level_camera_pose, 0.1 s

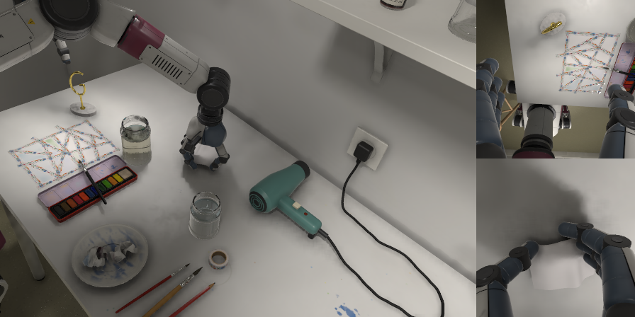R -2 721 743, -5 100 4, -93 -6 37, 45, tips 0 -30 143, 23 12 142, 0 33 146, -23 43 147. L -390 504 875, 0 100 0, 72 0 -70, 126, tips 0 76 145, 23 -74 147, 0 -74 147, -23 -74 147. Camera 1481, 9 68 73, 99 -13 0
R500680436495600504407494537045t500500500i500500500m500500500r500500500 L402626469500600500572500430126t500500500i500500500m500500500r500500500

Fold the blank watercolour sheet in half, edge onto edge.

R499683436495600502407494537027t500529489m500481496r500470495 L403626469500600500572500430126
